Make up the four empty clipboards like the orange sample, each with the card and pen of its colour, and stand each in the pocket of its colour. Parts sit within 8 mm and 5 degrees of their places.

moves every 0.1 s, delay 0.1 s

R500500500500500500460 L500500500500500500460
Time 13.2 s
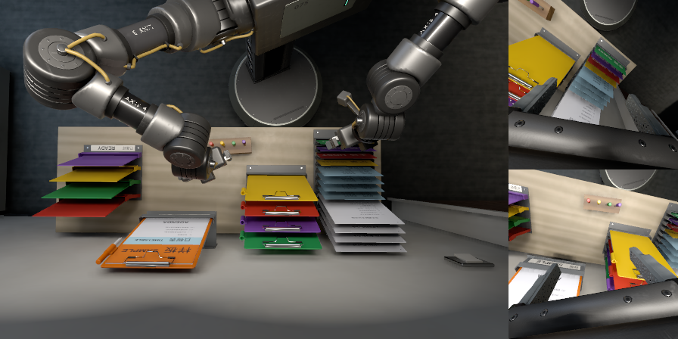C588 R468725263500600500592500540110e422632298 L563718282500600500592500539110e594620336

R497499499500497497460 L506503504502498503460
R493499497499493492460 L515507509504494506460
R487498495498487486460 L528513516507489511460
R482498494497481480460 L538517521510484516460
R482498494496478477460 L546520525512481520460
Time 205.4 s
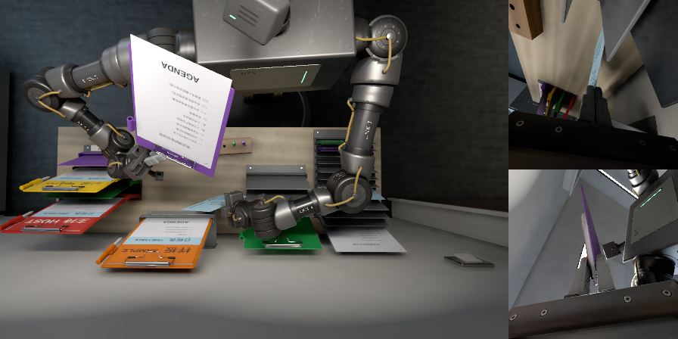C588 R442714271577438513534558575012e357725316 L472787232452588506514514402000e563719245

L500504500
L499499502
L499495503
L499491503
L500492503499500499500
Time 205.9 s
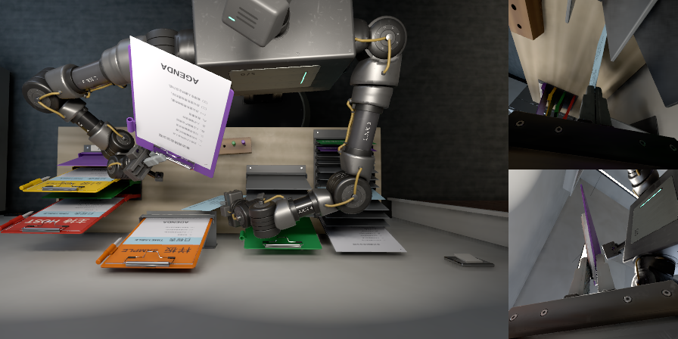C588 R442715270577438513534557575012e357725316 L471786232453588505515514402000e562718245

hold
hold
hold
L496498503498503502500
L492496507497505504500
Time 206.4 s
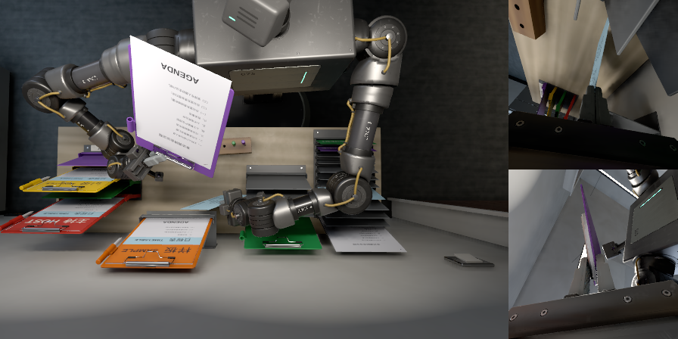C588 R442714270577438513534557575012e357725316 L471785233454589505515513402000e562718245

L489493512499503504500
L489492516501499504500
L491490523501498503500
L496488530500499503500
L503484538e508497498
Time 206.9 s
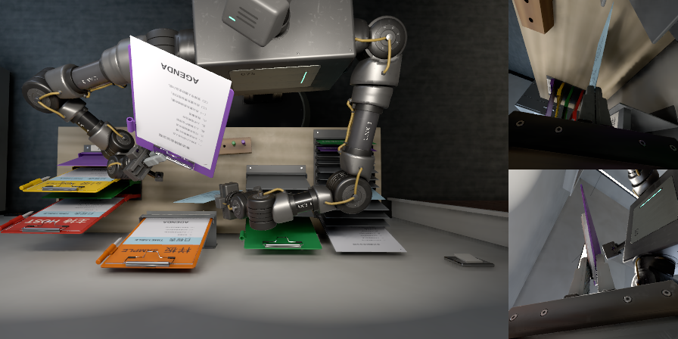C588 R442715270577438513534557575012e357725316 L466781241448586505512512401000e563720245

L510482543500501500500e508492497
L522480539503503497500e512488496
L533479531507504495500
L543479519512505493500e527476494
L550480510515505492500e532469494
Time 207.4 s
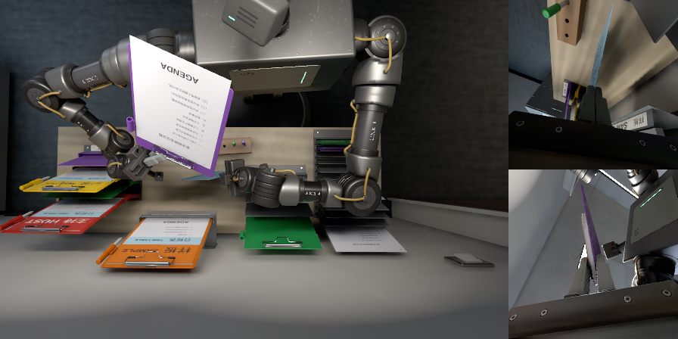C588 R442714270577438513534557575012e357726316 L476771259452587511509517402000e571713243

L554480503516506492500e536464495
L554480500517506492500e536467499
L553480500517506492500e532468500
L553480499517506491500e527467502
L553481499517506491500e524467503
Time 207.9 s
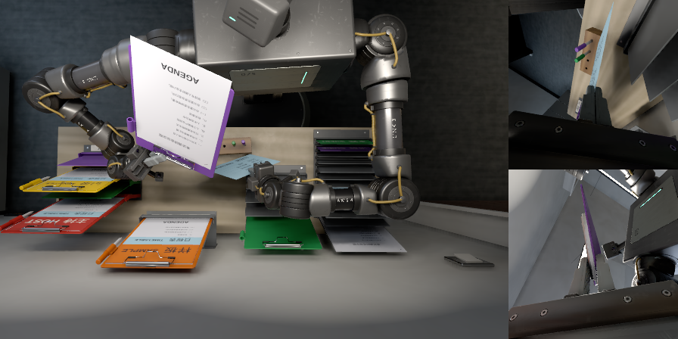C588 R442714270577438513534557575012e357725316 L505761261468585541504544411000e588697243

L551481499517505492500e521465505
L543483499514504494500e514468506
L533487499510504495500e506472505
L518492499506502497500
L506497500
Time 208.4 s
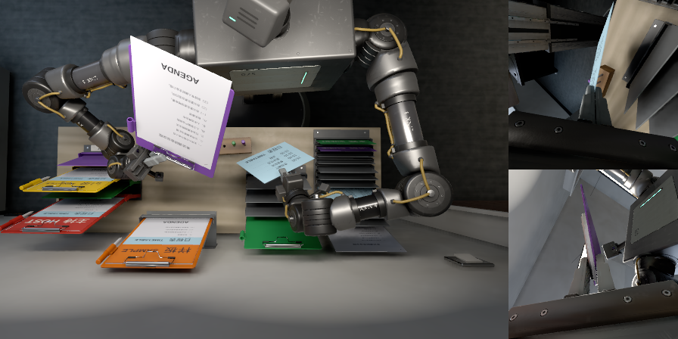C588 R442714270577438513534557575012e357726316 L523754260479578559503561421000e595683245

hold
hold
hold
L511499496499502498500
L522498492497503496500
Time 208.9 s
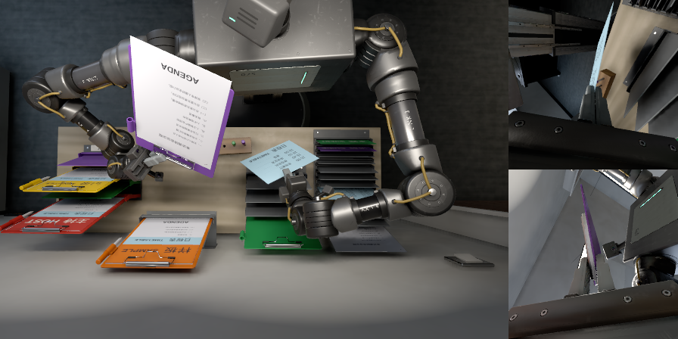C588 R442714270577438513534557575012e357726316 L525754260481578560504562421000e595683245

L532497488495504495500e506472507
L538497487494504494500e507468509
L542496485494505493500e506470509
L542497486494505493500e504472510
L541498486494505493500e502470511
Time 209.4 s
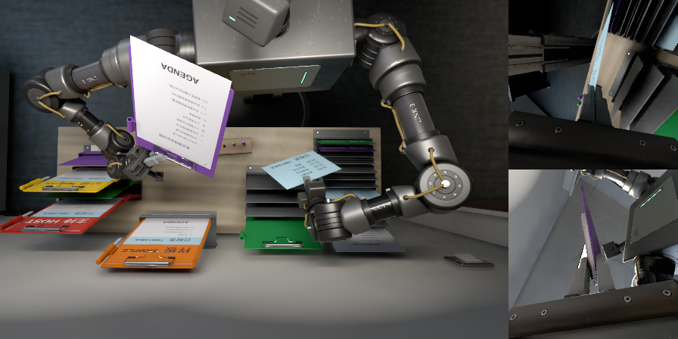C588 R442714270577438513534557575012e357726316 L544752253493584553503553416000e598669249

L541498486494505493500
L541498486494505493500
L541498486494505493500
L542499486494505493500
L541500488494505493500
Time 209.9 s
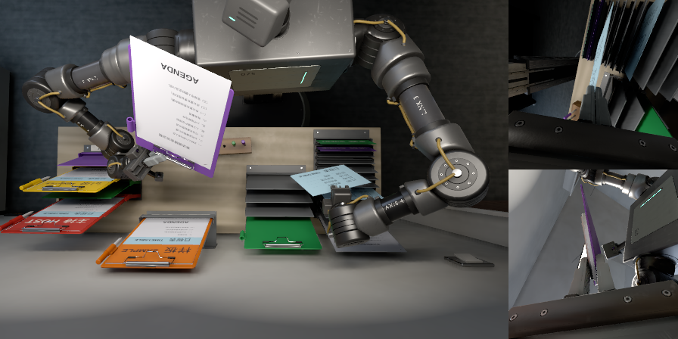C588 R442714270577438513534557575012e357726316 L564751245508589544502544410000e601660253

L540501489494505492500
L537504491493505492500e504491506
L529510496493505491500
L520516502492505491500
R500499500 L511523508492504490500
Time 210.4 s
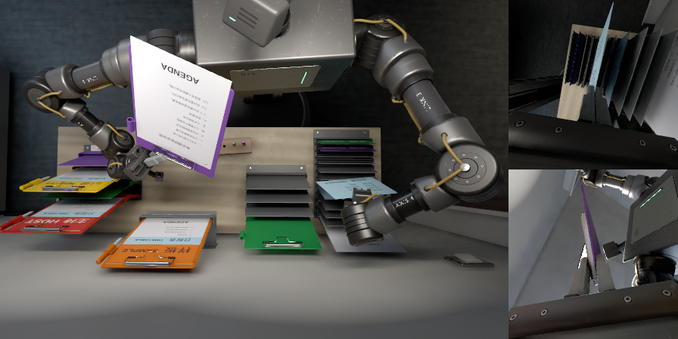C588 R442714270577438513534557575012e357726316 L581756242525592530499532405000e603657255

L505527512492503491500
L501529512494502493500
L501527509496502495500
L501527506
L501526505
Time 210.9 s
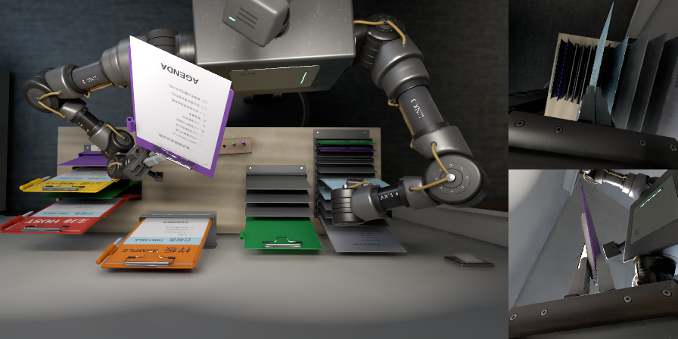C588 R442714270577438513534557575012e357726316 L582769247535591522499524403000e600666251

L501524504
L501521503
L501517503
L501514504
L501512504
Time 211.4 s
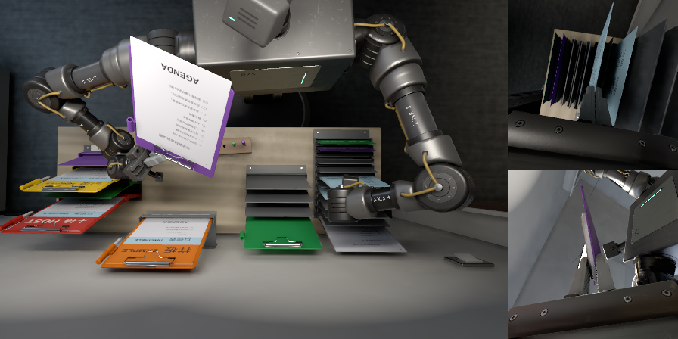C588 R442714270577438513534557575012e357726316 L583779248535591523499524403000e600674248

L501512504
L502510502
L503509502500500499500
L501508502500500498500
L498508502500501497500
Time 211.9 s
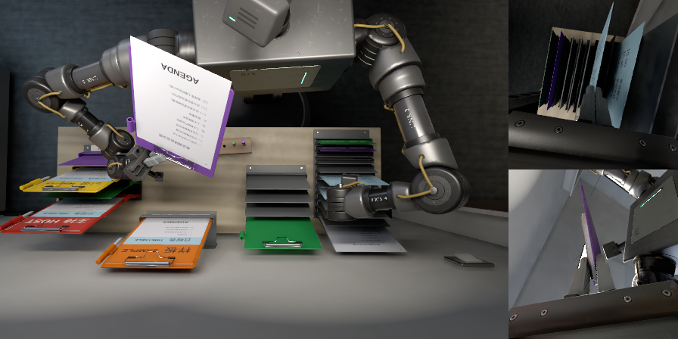C588 R442714270577438513534557575012e357726316 L583785250536590523499525403000e600678247

L496508502500501496500
L496508502500501496500
L496509502500501497500
L497509502500501498500
L498509502501500498500
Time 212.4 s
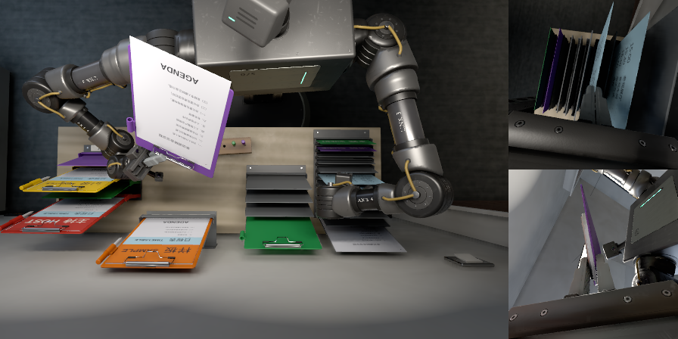C588 R442714270577438513534557575012e357726316 L581789251542588522499525403000e593683245

L498508502
L498505501500500499500
hold
hold
hold
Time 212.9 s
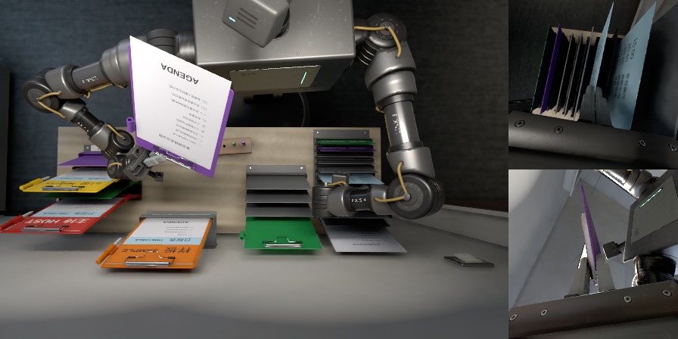C588 R442714270577438513534557575012e357726316 L581791251543588522499525403000e591685244

L501500500500500500514
hold
hold
hold
L499499500
L496491498
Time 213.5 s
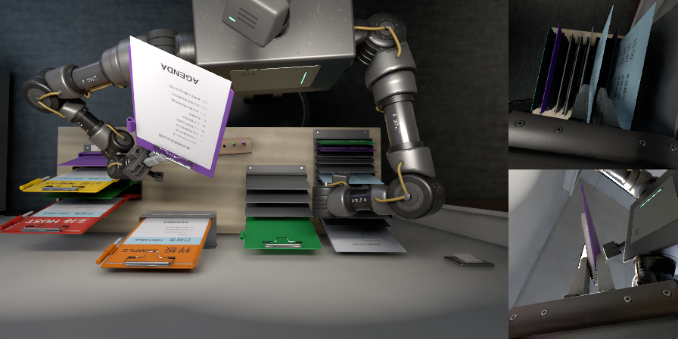C588 R442714270577438513534557575012e357726316 L581791251543587523499525403014e591685244

L492483496
L491478495500501501500
R501500500 L492478495501503503500
R508502500 L497483496502506507500
R516505499 L503489497502510512500
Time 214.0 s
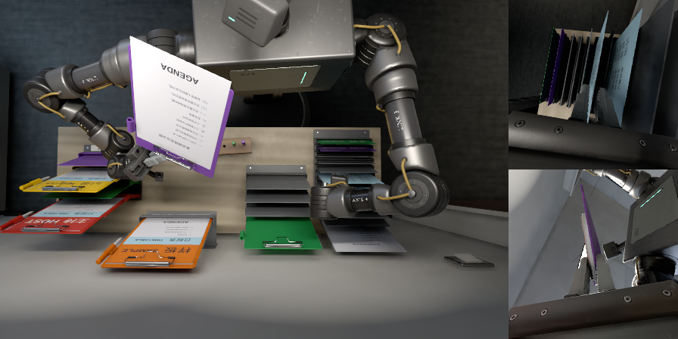C588 R443715270577438513534557575012e357726316 L577782249540589522494526404014e592678245

R522507498 L510494498503515519500
R524508498 L514495499505520525500e566494522
R524508498 L517494500505524530500e580502532
R524508499 L519493501504528533500e585512541
R523508499 L521493501501530534500e579518547
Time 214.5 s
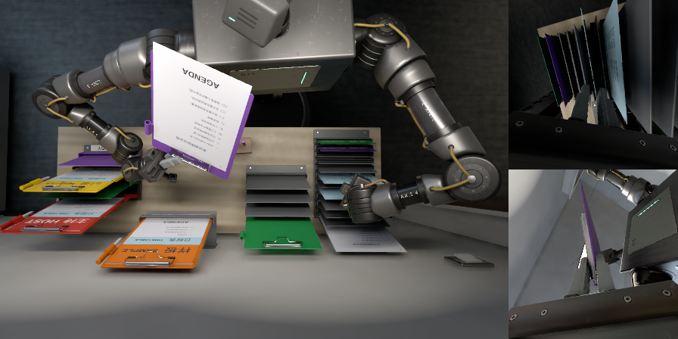C588 R455720269577438513534557575012e360733312 L585778248501598521444518419014e625676258

R522508499 L521494502497532533500
R522509498 L521496501490532532500
R522509498e510515488 L521498501484531530500
R522509498 L520500501479529529500e550526561
R522508498 L520501502475528528500e542530562
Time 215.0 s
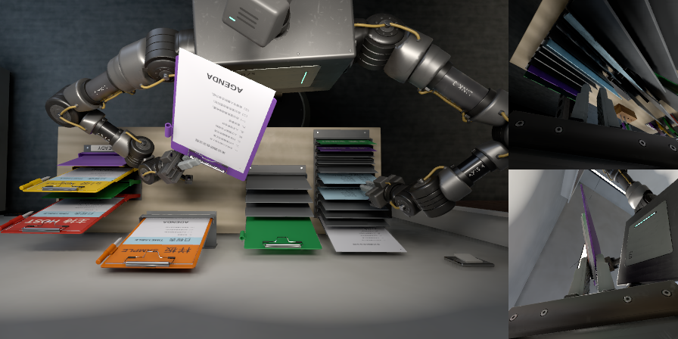C588 R465724268577438513534557575012e365741307 L594777248462592511415470457014e655686285

R520507498 L520503502472526526500
R517506499 L521503502470524525500
R510504500 L520504502469523525500
L521507502468522524500
L522510502466522523500
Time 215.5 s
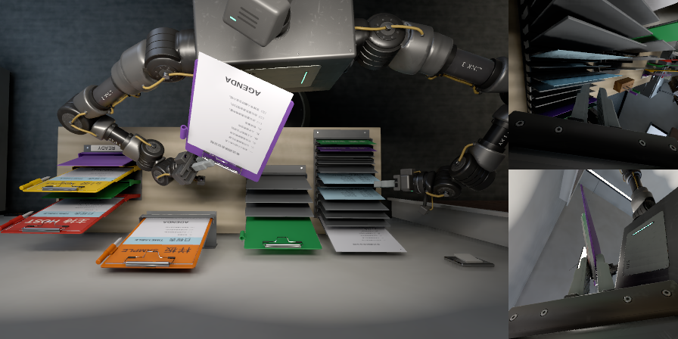C588 R472727268577438513534557575012e369746304 L604779249426567494433428518014e667698310

L524512502465521523500
R500499499 L526516502464519522500
L527519502463518522500
L527521503463517520500
L525521504465516518500
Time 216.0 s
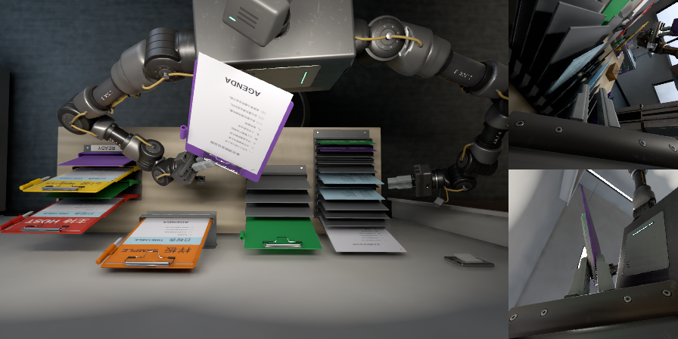C588 R472727267577438513534557575012e369746304 L619788250404526494480446582014e665714307

L521519504470513516500
L515516504476510513500
L504514503483507510500
L492512501489504507500
L482511500
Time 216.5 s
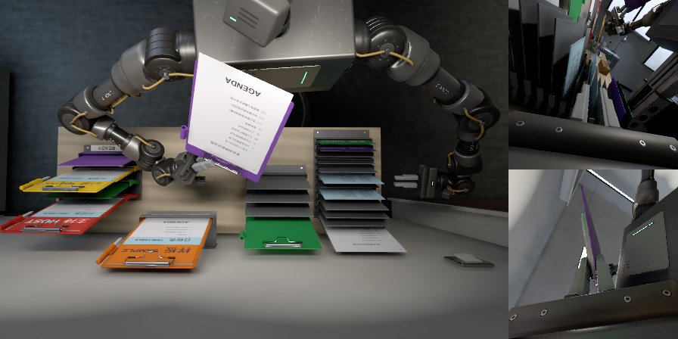C588 R472727267577438513534557575012e369746304 L623796252400507502500474597014e656737302

L479509500
L485505500500500500500
hold
hold
hold
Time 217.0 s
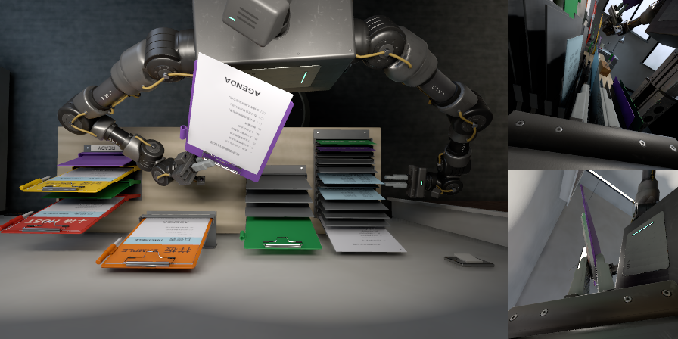C588 R472727267577438513534557575012e369746304 L618798252400506502501474597014e655738302

hold
L492500500
L485500500
L481501500
L483501500500500500486
L489500500
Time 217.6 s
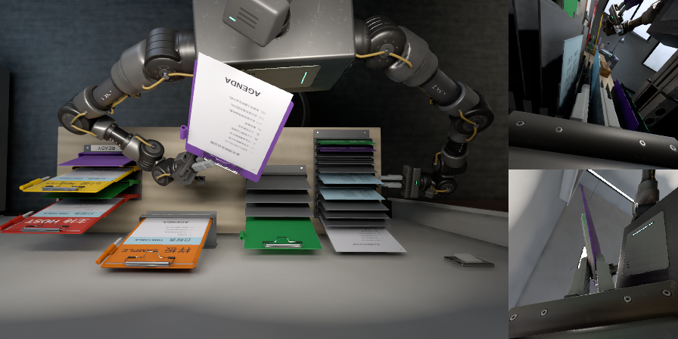C588 R472727267577438513534557575012e369746304 L611798252400506502501474597014e656737302

hold
hold
hold
hold
L500498499
L500488497
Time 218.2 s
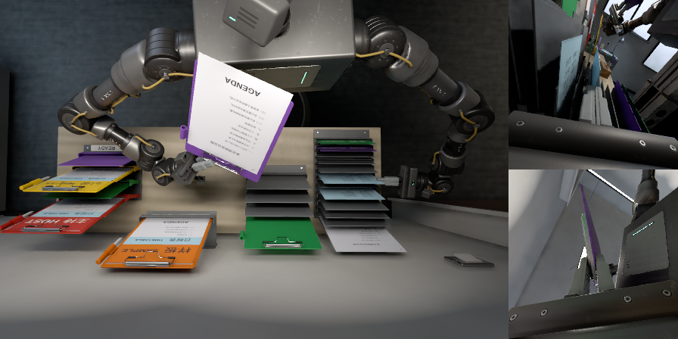C588 R472727267577438513534557575012e369746304 L610798252400506503501474597000e656737302

L500474495
L500461493499500500500
L500453491498500500500
L499446490498500500500
L497443490
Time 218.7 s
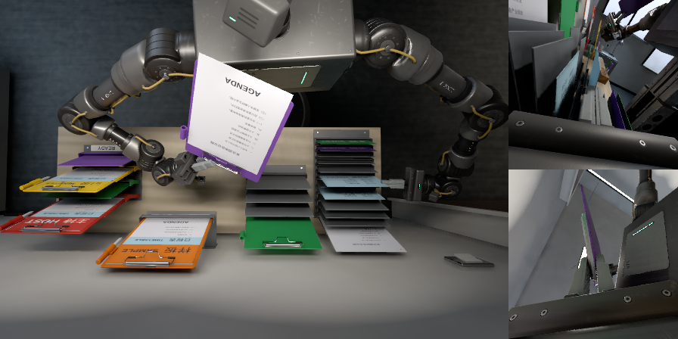C588 R472727267577438513534557575012e369746304 L610782249400507502501475597000e662723304

L492449491505501501500
L485458492513501502500
L474466492522501503500
L466469492530501504500
L459469492536501504500
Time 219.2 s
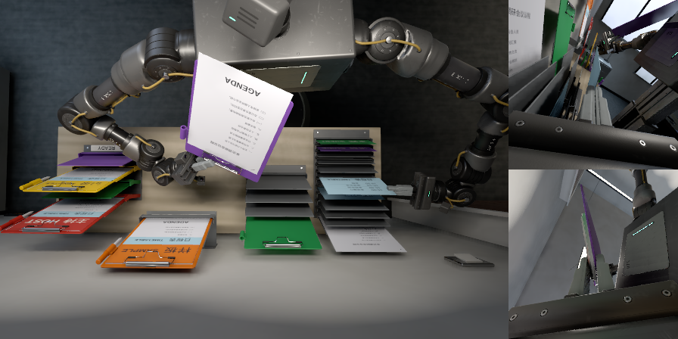C588 R472727267577438513534557575012e369746304 L600758244400503505503450587000e665713305

L455467491541501505500e497513499
L452466491543502505500
L451465491545502505500
L451465490544501505500
L452465490544501505500
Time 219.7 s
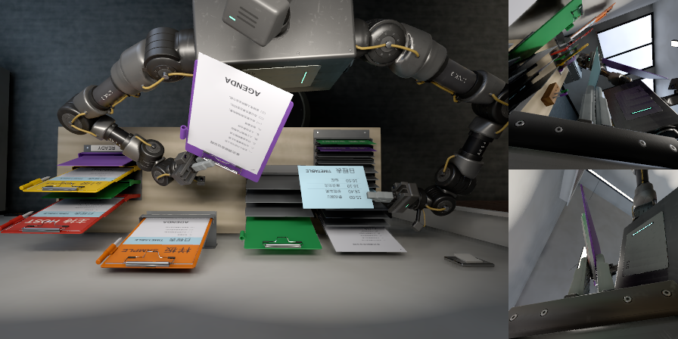C588 R472727267577438513534557575012e369745304 L576741239401491505510405530000e662720303

L452465490544501505500
L452465490544501505500
L452465490544501505500
L451466491544502504500e486510478
L448467495543504503500e483506472
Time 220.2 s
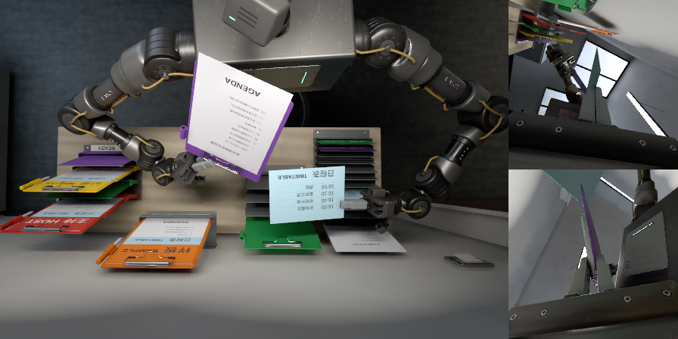C588 R472727267577438513534557575012e369745304 L554725235401483498517409462000e656728295

L445469501540506501500
L442473511536511498500
L441479521531516495500
L442485529525520493500
L444490535520523493500
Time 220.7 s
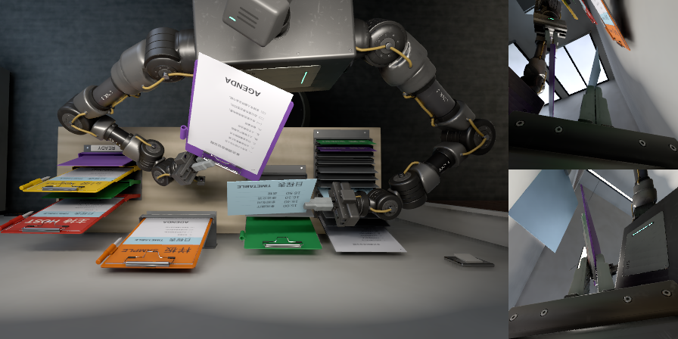C588 R472727267577438513534557575012e369746304 L526712240401486507501449414000e643728276

L448493537515523493500
L452494537513523493500e456494461
L462496530510519494500e462492469
L473498522507513496500
L487503513503507498500
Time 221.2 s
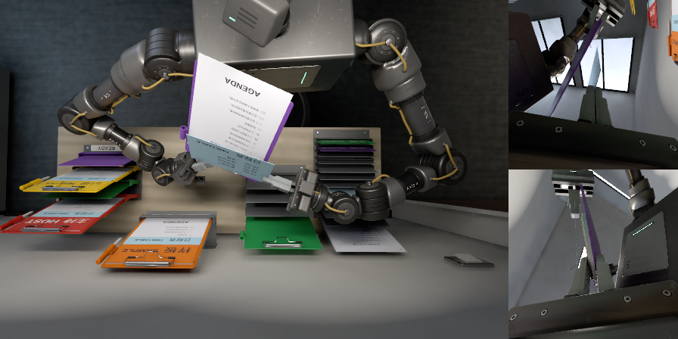C588 R472727267577438513534557575012e369745304 L501709258409492541462473411000e624726259

L498507508
L503510505500500500500
L503510504
hold
L500502501
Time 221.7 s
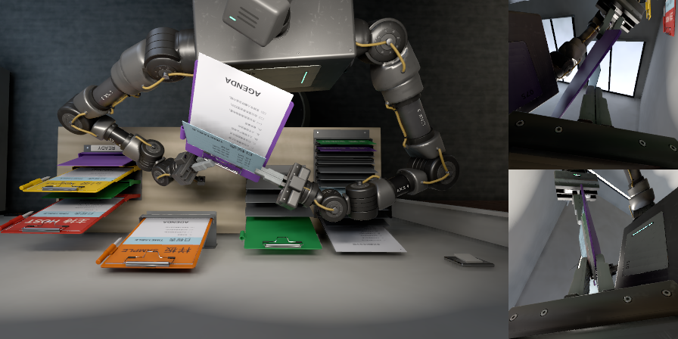C588 R472727267577438513534557575012e369745304 L501713260410493543460474412000e623728260

hold
hold
hold
L501500500500500500510
L500500500500500500508
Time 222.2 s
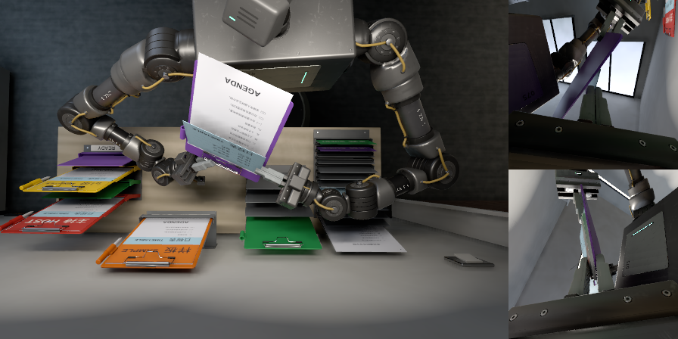C588 R472727267577438513534557575012e369745304 L501713261410493543460474412000e623728260

hold
hold
L505497499
L514494495
L523491491498500503500
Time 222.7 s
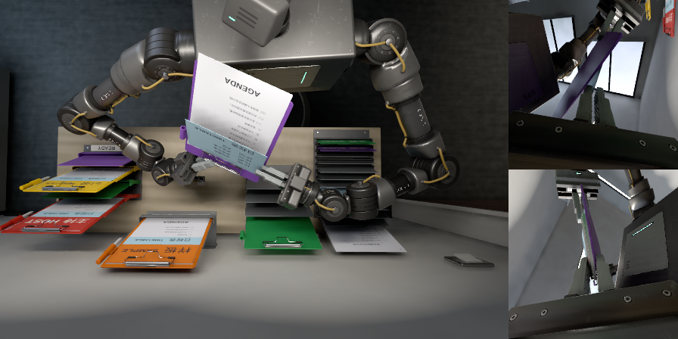C588 R472727267577438513534557575012e369745304 L503712260410493543460474412006e625727261

L528491488495499507500
L534491485490497513500
L542491482485496519500
L550495482481495522508
L553504487477494521500
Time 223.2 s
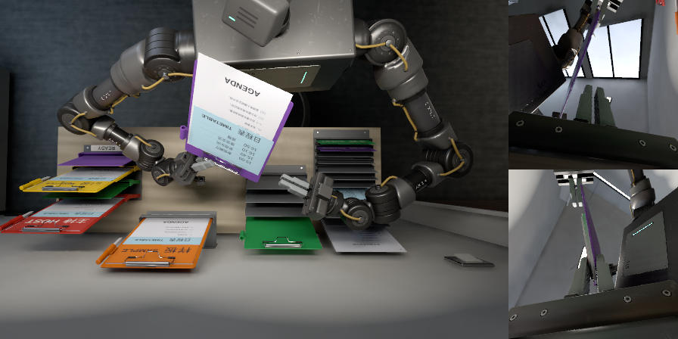C588 R472727267577438513534557575012e369745304 L522708252411479541474449418009e636730270

L555515494473493518500
L555526502471492515500e533492532
L553535509470491511500
L550541514470491507500
L547543517471491504500
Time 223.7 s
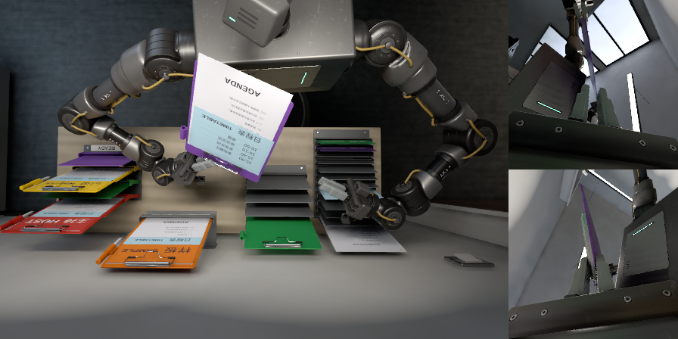C588 R472727267577438513534557575012e369746304 L551724253410480539502410456014e652726286

L546545517471490503500
L545546518471490503500
L545546518471490503500
L545546518471490503500
L545546517471490503500
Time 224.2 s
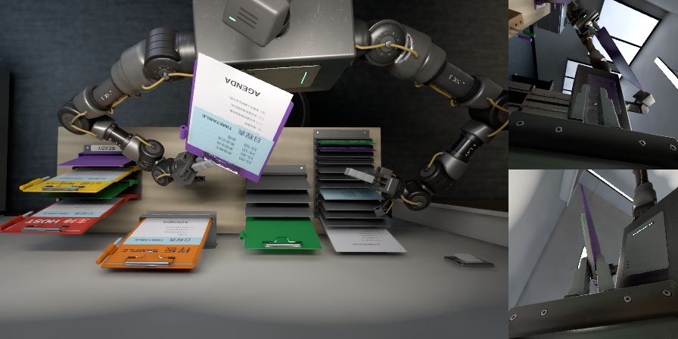C588 R472727267577438513534557575012e369746304 L574747262405491529511401506014e663717303

L545545517471490503500
L545545517471490502500
L545546518471490502500
L544546517471490503500
L544547517471490503500
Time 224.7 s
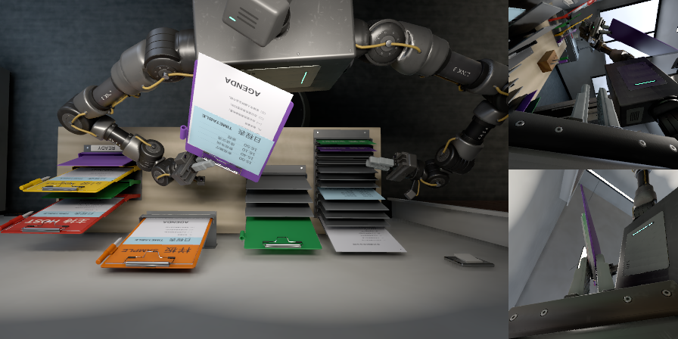C588 R472727267577438513534557575012e369746304 L597770270401497513510417554014e667715314

L543547517471490502500
L541549517470491502500
L537552517470492502500
L530554515471494501500
L520556513473496499500
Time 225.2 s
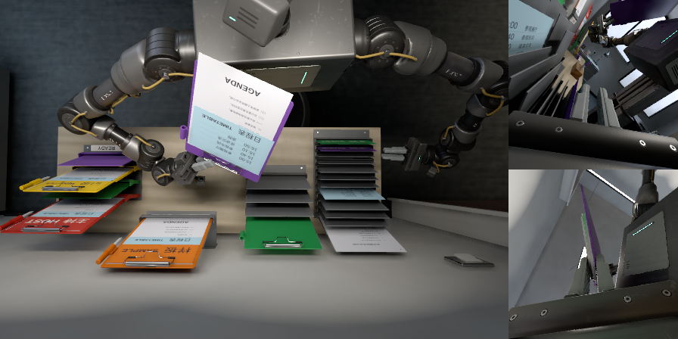C588 R472727267577438513534557575012e369746304 L615793278400497502503450587014e664729319

L509549510478498498500
L502539507483500498500
L500525503489500498500
L499512501
hold
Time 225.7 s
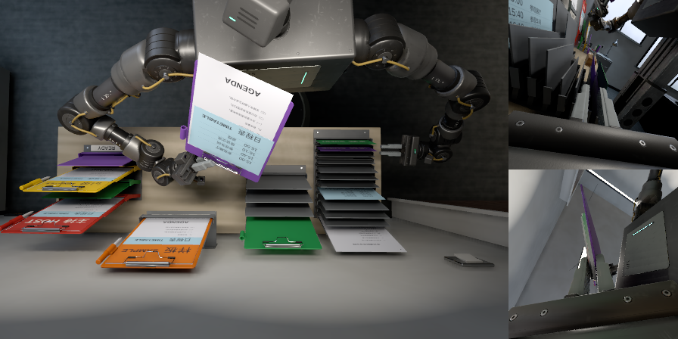C588 R472727267577438513534557575012e369746304 L618810281400500501501474597014e658744318

hold
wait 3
L500500499
hold
hold
hold
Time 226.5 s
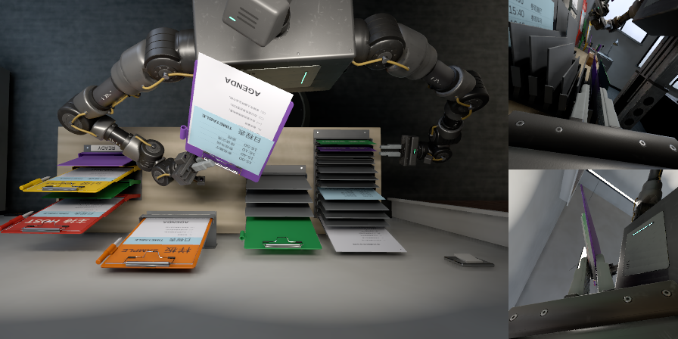C588 R472727267577438513534557575012e369746304 L618810281400500501501474597014e657744318

L492499500
L485499500
L481499501
L483500501500500500486
L489500501
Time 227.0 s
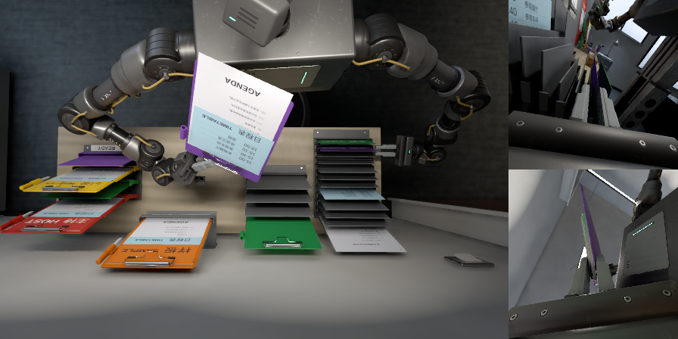C588 R472727267577438513534557575012e369746304 L611810281400500501501474597014e658743317

hold
hold
L500498499
L500487497
L500473494
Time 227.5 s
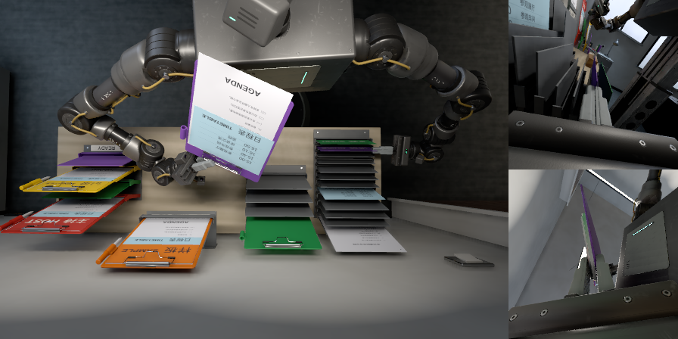C588 R472727267577438513534557575012e369746304 L610808281400500501501474597000e659741317

L500460492499500500500
L500452491498500500500
L499446489498500500500
L497444488
L491449486506500501500
